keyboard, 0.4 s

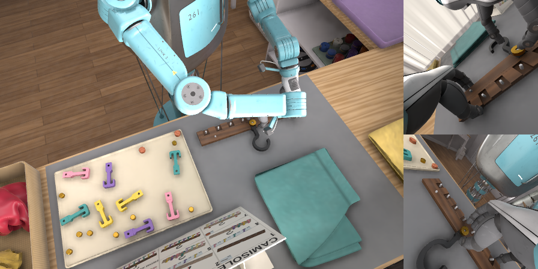R 148 828 518, 0 100 0, -61 0 79, 35, tips 15 22 124, 21 72 125, 4 72 125. L 274 864 591, 0 100 0, -38 0 92, 50, tips 13 -14 124, 21 -78 125, 4 -80 126. Base. Camera 880, -4 87 49, 100 5 0

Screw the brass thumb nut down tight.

R> a3 f10 w4 e2 L> x16 thumb 2 0 0
